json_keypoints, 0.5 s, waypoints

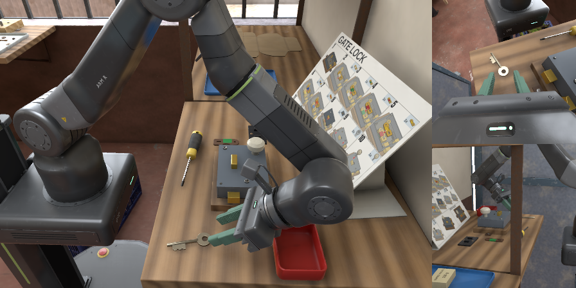R 421 -174 45, -72 19 -67, 26 97 0, 42. Camera 436 -558 537, -4 80 -60, 100 4 -1
{"arm": {"points": [507.0, -197.1, 125.2, 412.8, -203.8, 45.0, 428.7, -144.1, 45.1]}}

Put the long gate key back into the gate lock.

{"arm": {"points": [476.1, -193.2, 97.0, 381.6, -195.7, 16.8, 400.1, -136.8, 17.0]}}
